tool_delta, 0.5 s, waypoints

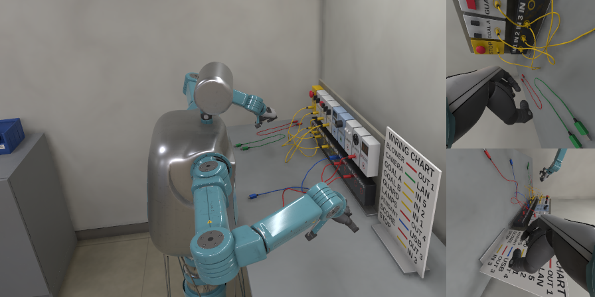R 293 693 901, 67 74 6, -9 0 100, 15, tips 17 26 106, 17 68 108, 6 43 74. L 132 767 1824, -25 75 61, -92 1 -39, 15, tips 18 -26 106, 17 -68 107, 6 -43 74. Base. Camera 921, -4 44 90, 100 9 0

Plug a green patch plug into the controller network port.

R500500500500500500501t500500500i500500500m500500499 L481528546457500452499t500500500i500500500 B500500500
